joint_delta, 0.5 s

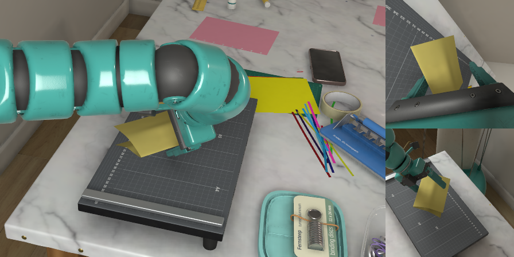R joints 42 5 -29 18 -13 -38 -17, 600 -26 852, 0 71 -71, 0 71 71, 91. Torso joints 788. Camera 178 -721 1428, 46 67 -58, 85 -53 7

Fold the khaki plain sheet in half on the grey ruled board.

R433509512525433485496500
